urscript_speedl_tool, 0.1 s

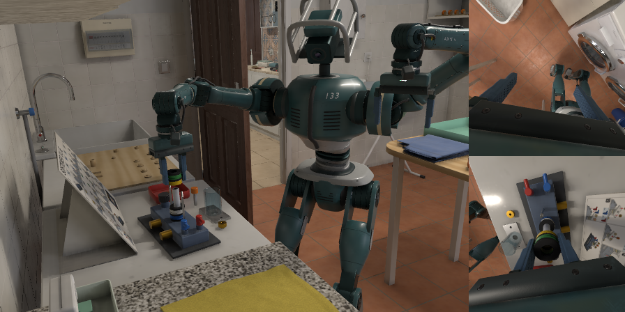R -184 393 1055, 0 100 0, -85 0 -52, 41. L 417 254 1023, 0 100 0, -85 0 53, 110. Base. Camera 1411, -1 30 95, 100 5 0

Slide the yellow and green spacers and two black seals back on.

speedl(in_tool([0.000, 0.004, 0.035, 0.00, 0.00, 0.00]), a=5) # right
rq_move(185) # right
speedl(in_tool([0.000, 0.000, 0.000, 0.00, 0.00, 0.00]), a=5) # left
rq_move(0) # left
set_base([0.000, 0.000, 0.00])
